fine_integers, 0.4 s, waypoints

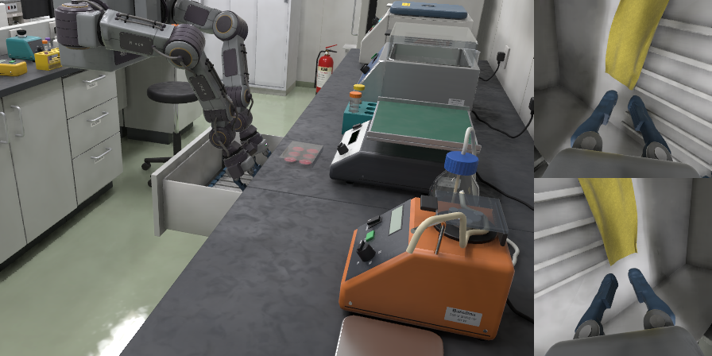R 449 -74 714, 52 1 -86, 86 0 52, 16. L 449 73 714, 52 0 -85, -85 -1 -52, 16. Base. Camera 817 -1320 1343, -23 88 -41, 96 27 4
44949,-7381,71424,19103,19206,5390,1601,44944,7345,71420,-19183,19103,-5412,1587,0,0,0

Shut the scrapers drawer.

44084,-7392,72888,19313,19441,4964,1,44164,7426,73015,-19387,19334,-5007,1587,5,-8,0
